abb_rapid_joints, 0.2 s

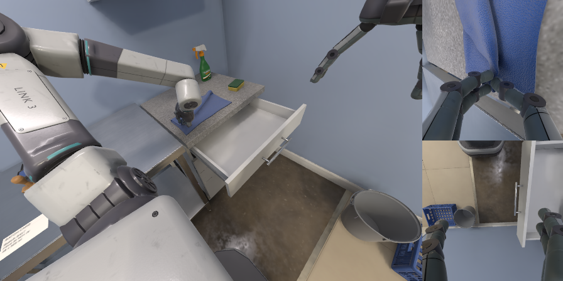R joints 142 1 -94 73 128 -98 -17, 557 97 1151, 0 0 -100, 0 100 0, 126, tips 0 -75 146, 12 74 147, -12 74 147. L joints 24 131 -29 122 -101 71 -63, 384 610 919, 1 63 -78, -1 -78 -63, 0, tips 0 6 145, 12 -7 147, -12 -9 147. Torso joints 156. Camera 185 75 1319, 36 59 -72, 73 -66 -18
T_ROB_R: MoveAbsJ [142.2,1.5,-94.4,73.1,127.6,-97.6,-17.2], vmax, fine, tool0;
T_ROB_R: g_MoveTo 126.1;
T_ROB_R: Set_thumb [0.0,-74.9,145.6];
T_ROB_R: Set_index [11.5,73.6,146.7];
T_ROB_R: Set_middle [-11.5,73.6,146.7];
T_ROB_L: MoveAbsJ [23.9,130.5,-28.6,122.1,-101.3,71.3,-63.1], vmax, fine, tool0;
T_ROB_L: g_MoveTo 0.0;
T_ROB_L: Set_thumb [0.0,5.8,144.9];
T_ROB_L: Set_index [11.5,-6.8,146.7];
T_ROB_L: Set_middle [-11.5,-8.8,146.9];
Set_torso [155.7];

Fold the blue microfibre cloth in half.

T_ROB_L: MoveAbsJ [24.0,130.1,-29.8,122.8,-101.0,71.0,-62.0], vmax, fine, tool0;
T_ROB_L: Set_thumb [0.0,-19.6,128.5];
T_ROB_L: Set_index [11.5,14.3,134.9];
T_ROB_L: Set_middle [-11.5,14.1,135.5];
